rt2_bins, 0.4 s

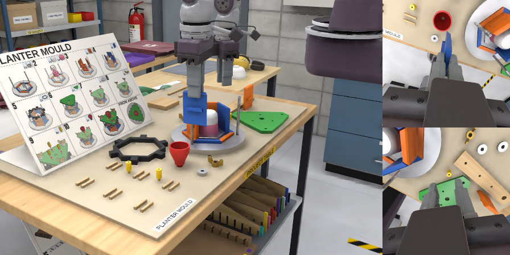R 454 -124 150, 0 0 -100, 76 -65 0, 30. L 375 162 201, 1 -1 -100, 19 -98 1, 9. Base. Camera -88 901 467, 50 -78 -38, -84 -54 0

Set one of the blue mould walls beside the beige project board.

0 129 180 135 127 127 74 174 115 172 76 128 128 97 255 128 128 128
